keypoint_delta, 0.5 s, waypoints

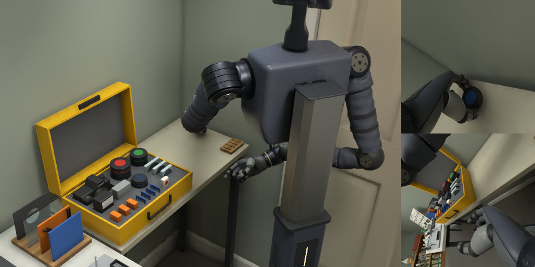R 149 1175 1603, -61 9 -79, -67 47 57, 35, tips 15 12 124, 15 81 125, 7 44 74, -10 41 66, -21 39 59. L 29 1258 2072, 0 100 0, 18 0 -98, 52, tips 15 -12 125, 24 -80 126, 6 -79 125, -10 -40 58, -21 -40 53. Base. Camera 1290, 1 53 85, 100 -3 0

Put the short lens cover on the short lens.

R500500500t500500500i500500500m500500500r500500500l500500500 L465431419513500519486501478t502476496i498513498m500512497r500499499l500498498 B500500500
